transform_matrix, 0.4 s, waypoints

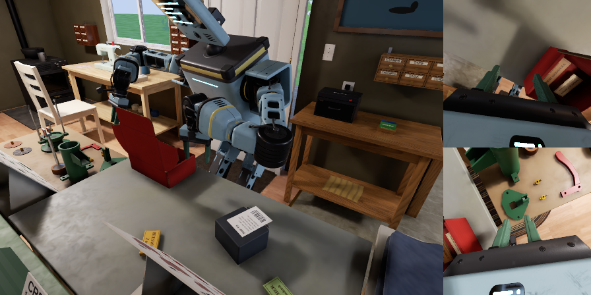R 440 -341 945, 34 0 -94, 0 -100 0, 30. L 335 168 933, 0 -1 -100, 50 -87 0, 70. Base. Camera 817 826 1424, -59 -64 -48, -74 67 2
right matrix: 0.940 -0.002 0.341 0.440 -0.002 -1.000 0.000 -0.341 0.341 -0.001 -0.940 0.945; gripper: 0.030
left matrix: 0.869 0.495 -0.002 0.335 0.495 -0.869 -0.006 0.168 -0.005 0.004 -1.000 0.933; gripper: 0.070
base: 0.000 0.000 0.000

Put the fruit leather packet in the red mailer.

right matrix: 0.940 -0.002 0.340 0.440 0.002 -1.000 -0.011 -0.340 0.340 0.011 -0.940 0.945
left matrix: 0.715 0.699 -0.007 0.351 0.699 -0.715 -0.001 0.261 -0.005 -0.004 -1.000 0.933
